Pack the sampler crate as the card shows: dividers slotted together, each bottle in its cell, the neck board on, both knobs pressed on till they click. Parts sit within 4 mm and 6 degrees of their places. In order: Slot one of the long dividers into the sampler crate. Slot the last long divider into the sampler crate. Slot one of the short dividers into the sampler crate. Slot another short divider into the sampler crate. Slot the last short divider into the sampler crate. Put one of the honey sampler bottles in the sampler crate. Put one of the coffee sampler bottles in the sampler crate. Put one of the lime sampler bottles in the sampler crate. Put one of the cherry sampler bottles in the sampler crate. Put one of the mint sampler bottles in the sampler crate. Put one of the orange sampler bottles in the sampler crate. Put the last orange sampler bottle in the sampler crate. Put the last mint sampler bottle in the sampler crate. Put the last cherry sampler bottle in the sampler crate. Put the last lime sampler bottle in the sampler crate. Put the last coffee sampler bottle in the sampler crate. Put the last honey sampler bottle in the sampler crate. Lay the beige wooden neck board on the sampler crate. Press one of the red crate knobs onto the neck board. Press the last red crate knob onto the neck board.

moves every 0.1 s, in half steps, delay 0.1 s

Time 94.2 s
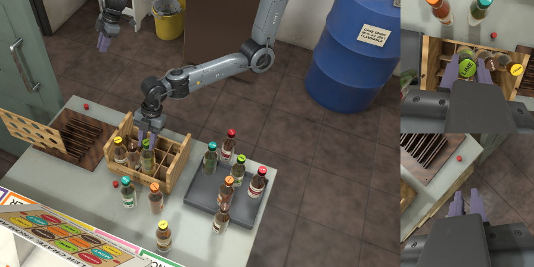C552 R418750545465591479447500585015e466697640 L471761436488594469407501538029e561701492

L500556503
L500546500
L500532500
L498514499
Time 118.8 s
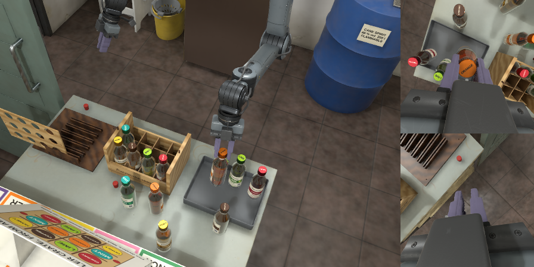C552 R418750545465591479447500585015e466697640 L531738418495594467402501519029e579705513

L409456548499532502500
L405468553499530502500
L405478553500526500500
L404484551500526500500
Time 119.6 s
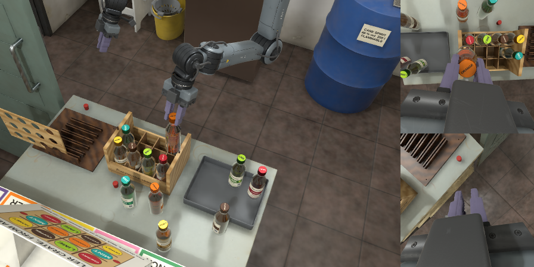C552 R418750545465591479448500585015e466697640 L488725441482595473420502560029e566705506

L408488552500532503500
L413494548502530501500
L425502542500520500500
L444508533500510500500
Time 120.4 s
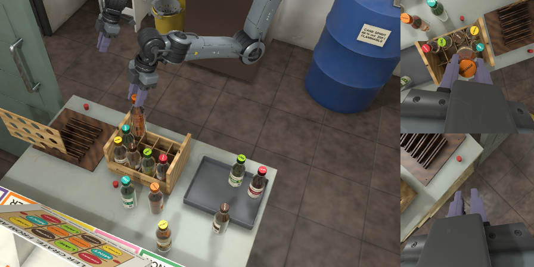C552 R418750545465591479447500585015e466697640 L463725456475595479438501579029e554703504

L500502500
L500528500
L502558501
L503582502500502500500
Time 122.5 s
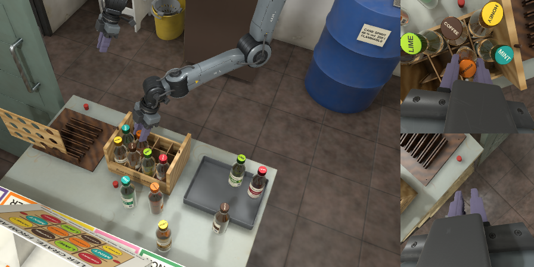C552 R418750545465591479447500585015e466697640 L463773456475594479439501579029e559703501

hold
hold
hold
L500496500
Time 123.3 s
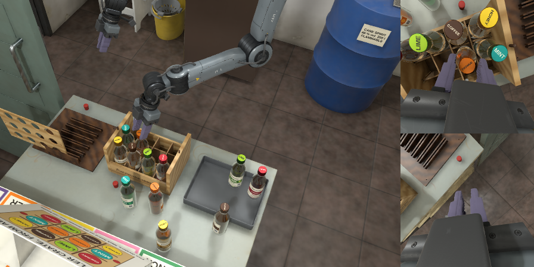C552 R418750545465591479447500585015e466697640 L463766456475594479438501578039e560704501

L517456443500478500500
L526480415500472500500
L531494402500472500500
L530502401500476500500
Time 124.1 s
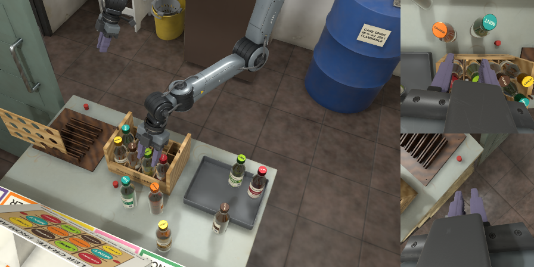C552 R418750545465591478447500585015e466697640 L474760420484595472414500551046e555700492

L527504418498480499500
L522504439500486500500
L512502467500492500500
hold
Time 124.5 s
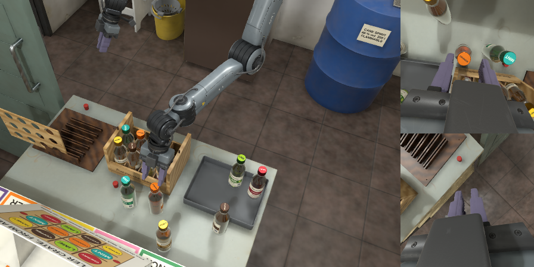C552 R418750545465591478447500585015e466697640 L479761404488594470408500539046e551696484

hold
hold
L500524500
L501546498
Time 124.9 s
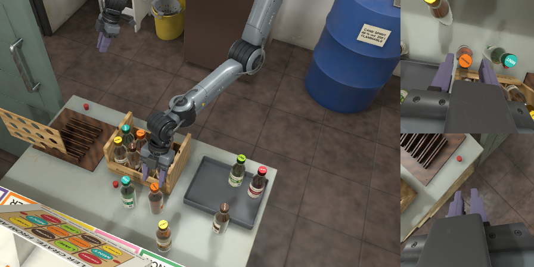C552 R418750545465591479447500585015e466697640 L480763403488594469408501538046e550695483

L502548501
L500540500499500502500
L500538500
L500536500
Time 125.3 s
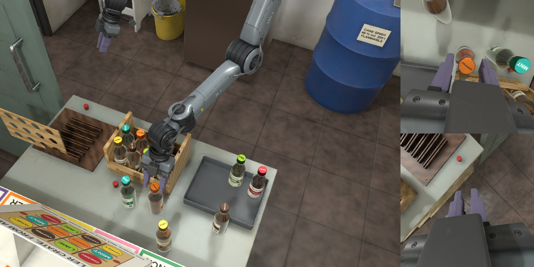C552 R418750545465591479447500585015e466697640 L480773403488594469408501538046e548694482

L500522500
hold
hold
L500500500500500500472
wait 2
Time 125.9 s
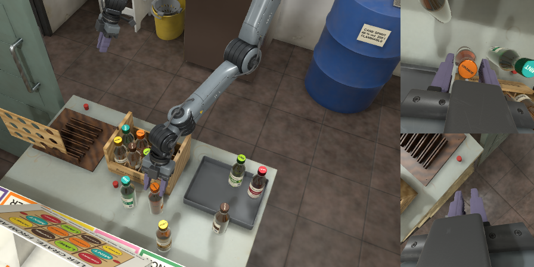C552 R418750545465591479447500585015e466697640 L480776403488594469408500538046e547694481

hold
hold
hold
L500496500
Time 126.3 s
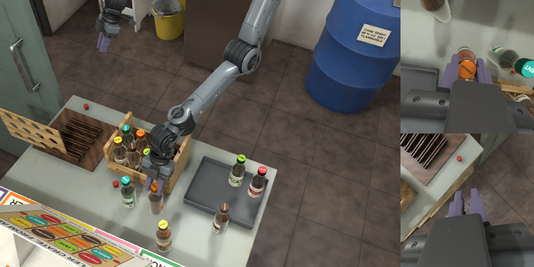C552 R418750545465591479447500585015e466697640 L480775403488594469408501538029e547694481

L499476502
L499448502
L498424499500506500500
L499412502500512500500
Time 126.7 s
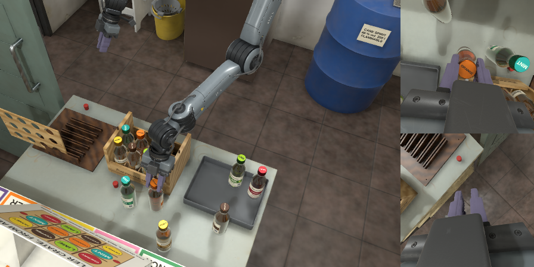C552 R418750545465591479447500585015e466697640 L480768404488594470408501539029e549695482

L497404508497516500500
L496400512497518500500
L498402520500520500500
L496404529500520500500
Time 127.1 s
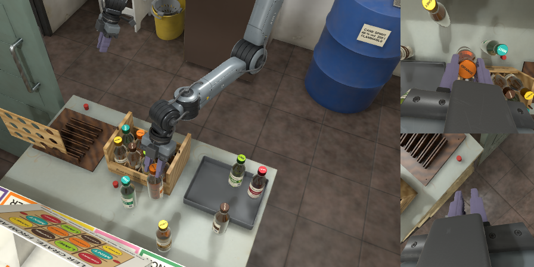C552 R418750546465591479447500585015e466697640 L480747406484594471413501550029e553697485

L493410544499520502500
L493420557499518502500
L493432571500516500500
L493444581500516500500
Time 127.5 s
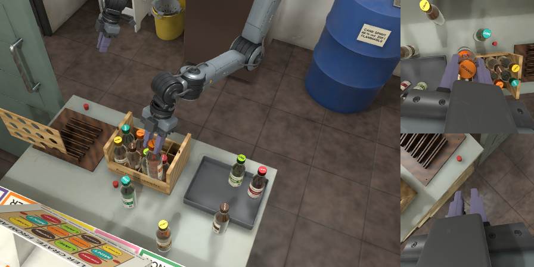C552 R418750545465591479447500585015e466697640 L479729417480594474421501561029e552700492

L493458589499518502500
L494470597499518502500
L495482600500520500500
L494494594500522500500
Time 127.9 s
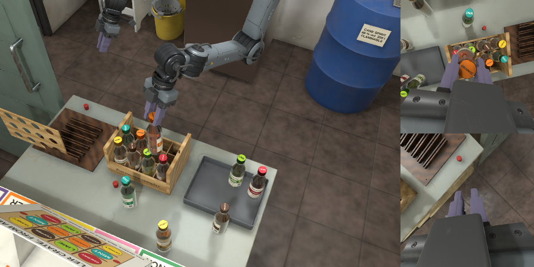C552 R418750545465591479447500585015e466697639 L478721437477594476430501571029e554703504

L493514571500518500500
L494530545500512500500
L498522520
L500506507
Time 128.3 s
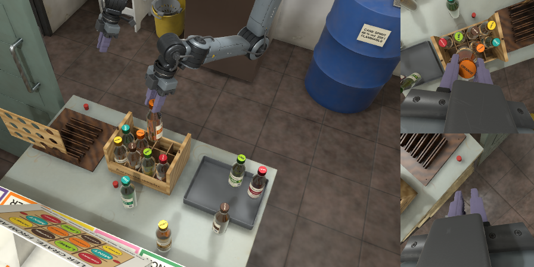C552 R418750546465591479447500585015e466697639 L477725451474594479438501579029e560705512

hold
hold
L498528499502502501500
L498562499
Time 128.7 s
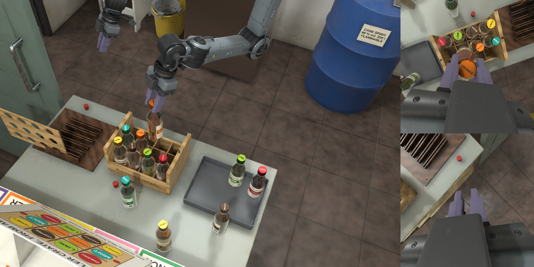C552 R418750545465591479447500585015e466697640 L477726451474594479439501579029e559705513

L502584501503500500500
L502592501
L500584500
L503570500
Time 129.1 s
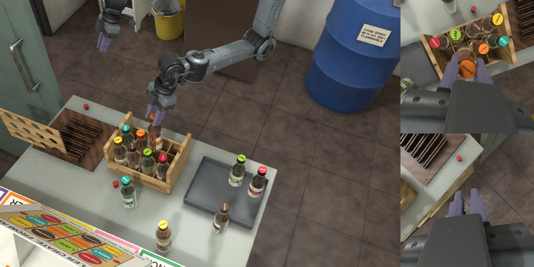C552 R418750545465591479447500585015e466697640 L476747451473594480439499579029e566705511

L501558498e518498478
L500550500e514498478
L501550498e509498484
L502554501e507498487
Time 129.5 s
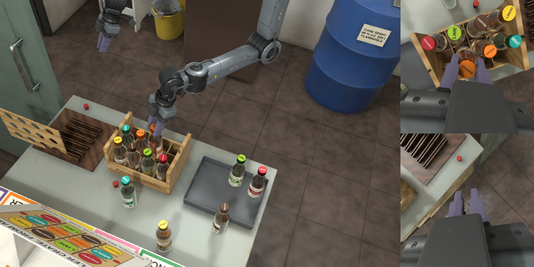C552 R418750545465591479447500585015e466697640 L476757451473594480439499579029e569705507

L502556501e504498488
L502556501e497500490
L500546500e495500494
L500532500e495498496
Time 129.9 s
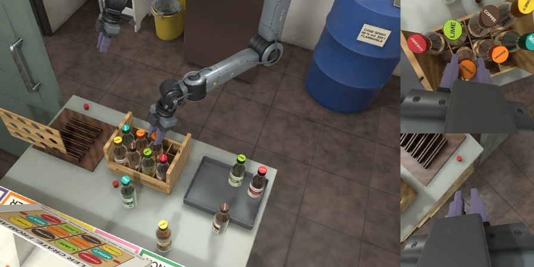C552 R418750545465591479448500585015e466697640 L476770451473594480439500579029e570705504

L500514500e496498499
Le497500500
hold
L502500501
L502502501500500500514
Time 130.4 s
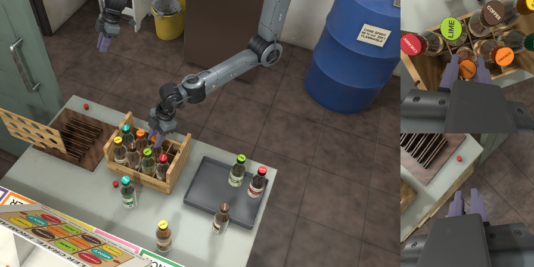C552 R418750545465591479447500585015e466697640 L476773451474594480439500579029e569705504

L500502500500500500510
hold
hold
L500496500
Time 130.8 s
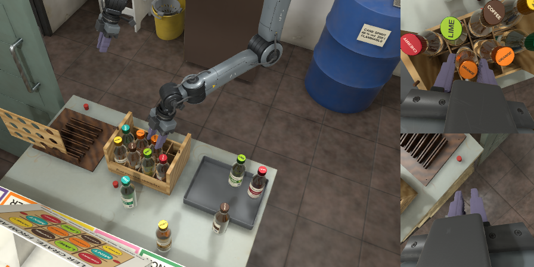C552 R418750545465591479447500585015e466697640 L476774451474594480439500579043e569705503

L502476501
L498454499
L490446480496494502500
L478450459493490507507
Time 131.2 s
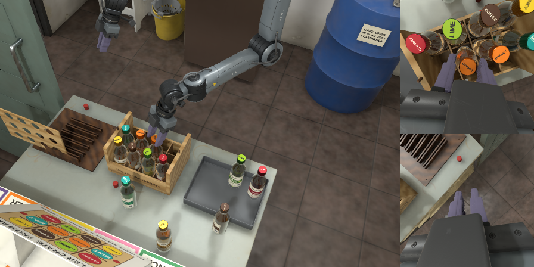C552 R418750545465591479447500585015e466697640 L476768451474594480439500579039e570705504

L466468434490488510500
L454486413487484511500
L450494405486484512500
L450496405486484512500
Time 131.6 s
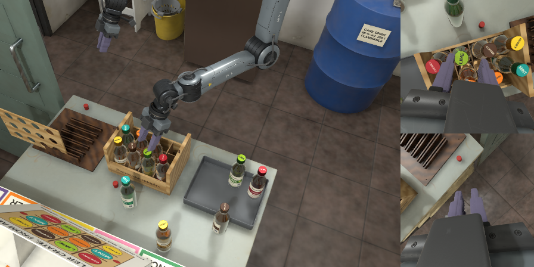C552 R418750545465591479447500585015e466697640 L468761434469590469430501572046e562702494

L452498409487484511500
L452498413489486512500
L459498426490488510500
L471498442491490509500
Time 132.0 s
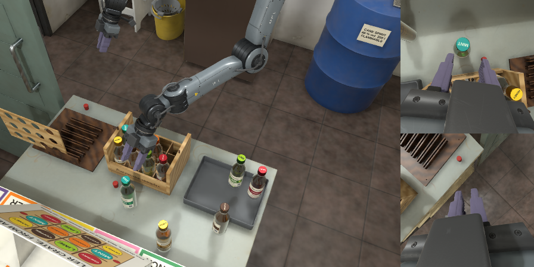C552 R418750545465591479448500585015e466697640 L458761417466585459423501564046e552698487

L485498467495494504500
hold
hold
hold
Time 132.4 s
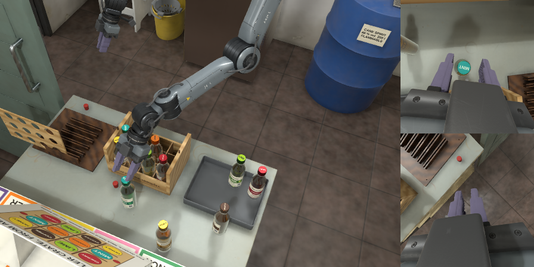C552 R418750545465591479447500585015e466697640 L454760408466582454420501560046e546694483

L500522500
L503544500
L502548501499500502500
L502542501
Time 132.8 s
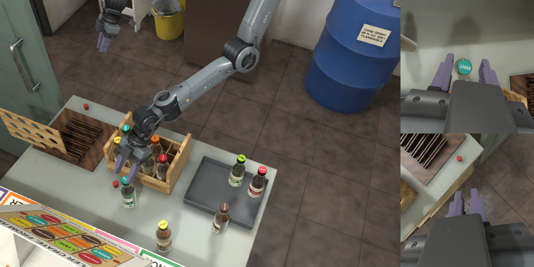C552 R418750545465591479448500585015e466697640 L454767408466582454420501560046e544693483

L502540501
L500534500
L500520500
hold
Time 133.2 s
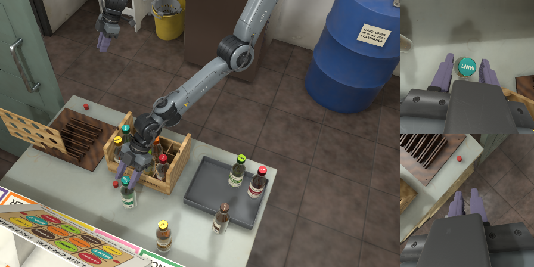C552 R418750545465591479447500585015e466697640 L455774409465581453420501560046e541692482

hold
L500500500500500500472
hold
hold
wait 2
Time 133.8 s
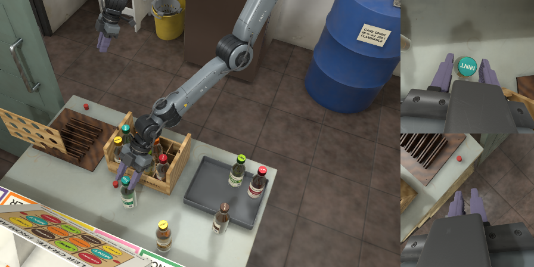C552 R418750545465591479447500585015e466697640 L455775409465581453420500560046e540692482

hold
hold
hold
L500494500
L500474500
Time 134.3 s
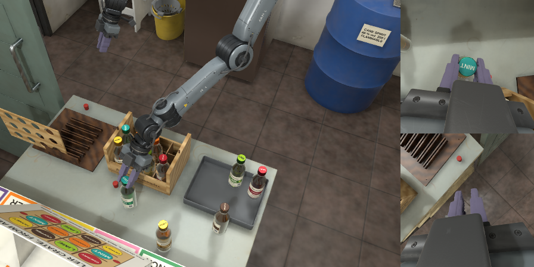C552 R418750545465591479447500585015e466697640 L455775409465581453420500560029e540692483

L497446498
L497424498500504500500
L500410503500506500500
L506402505499508502500
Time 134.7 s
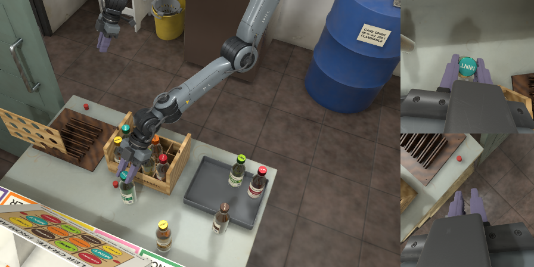C552 R418750545465591479447500585015e466697640 L454765409465582455421501561029e545694483

L509400511499510502500
L517400517497510500500
L521404525497510500500
L531412535499510502500
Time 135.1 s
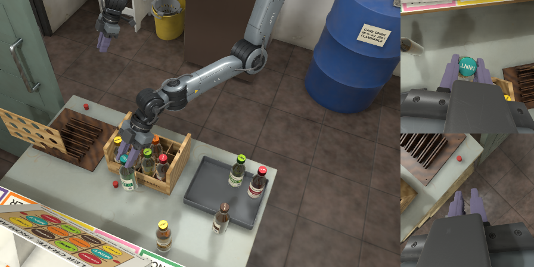C552 R418750545465591479447500585015e466697640 L457743412463582457425501566029e554697485

L538420542499508502500
L550434553499508502500
L557446561499508502500
L565462567500508500500
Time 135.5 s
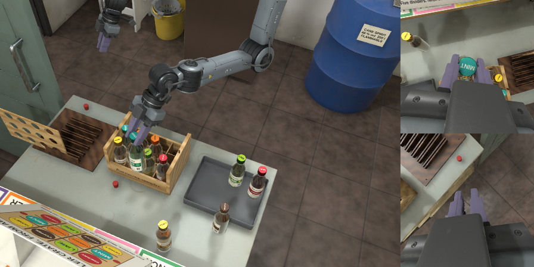C552 R418750545465591479447500585015e466697640 L466726421459582459430501571029e561702494

L567472571500510500500
L569486572499510502500
L567498568499510502500
L551516552500508500500
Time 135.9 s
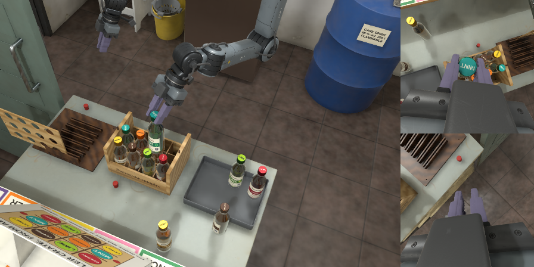C552 R418750545465591479447500585015e466697639 L481719437456581462435501576029e569706513

L530530534500506500500e534498539
L514522515e524498515
L505508506e507498507
Le496500502
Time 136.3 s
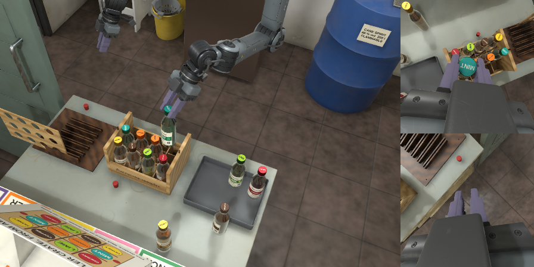C552 R418750545465591479447500585015e466697639 L489724445455581463438501579029e575706524

hold
L501504498
L501530498503500500500e513500492
L501560498506500499500
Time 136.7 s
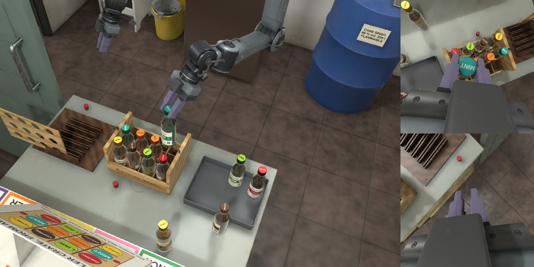C552 R418750545465591479447500585015e466697640 L489725445455581464438501579029e576705524

L501582498
L502592501
L506584502
L506570502
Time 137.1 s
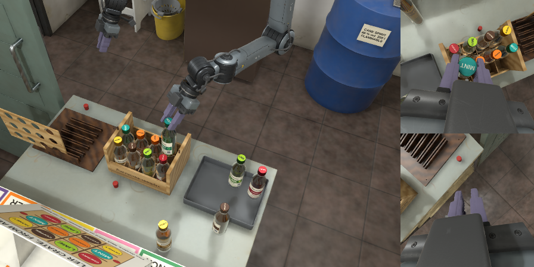C552 R418750545465591479447500585015e466697640 L489742444455582465438499579029e584705519

L504556501
L503550500
L501550498
L500554500
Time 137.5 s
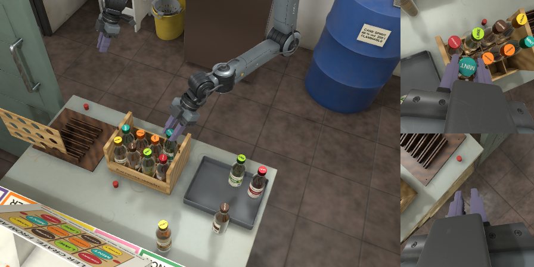C552 R418750545465591479447500585015e466697640 L490756445455582465438499579029e587704517

L502558501
L500554500
L500544500
L500532500
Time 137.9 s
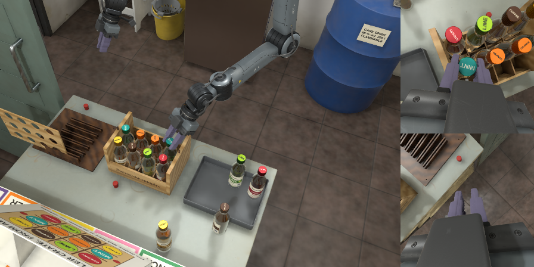C552 R418750545465591479447500585015e466697640 L490769444455582465439499579029e586704516

L499516502
hold
L502502501
hold
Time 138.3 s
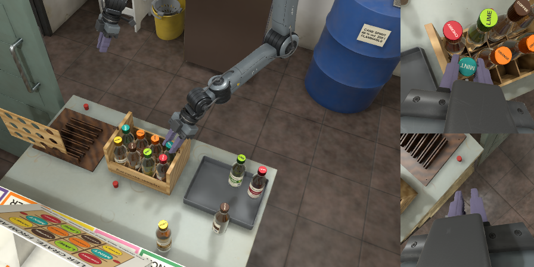C552 R418750545465591479447500585015e466697640 L490773444455582465438500579029e585705515

L502504501500500500514
L499504502500500500510
hold
L500504500
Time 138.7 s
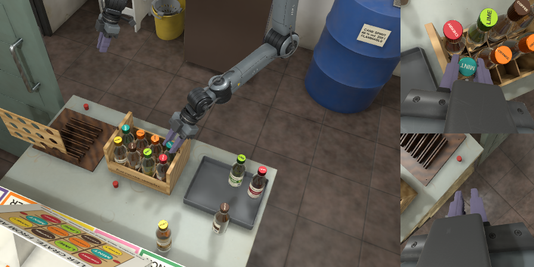C552 R418750545465591479447500585015e466697640 L490773445455582465438500579029e586705515

hold
hold
L500494500
L500474500
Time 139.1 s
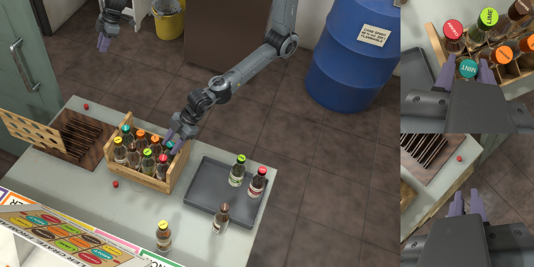C552 R418750545465591479447500585015e466697640 L490773444455582465438499579039e585705515

L503454500501498498500
L512446497501490498500
L526448492503478500507
L544464487503470500500
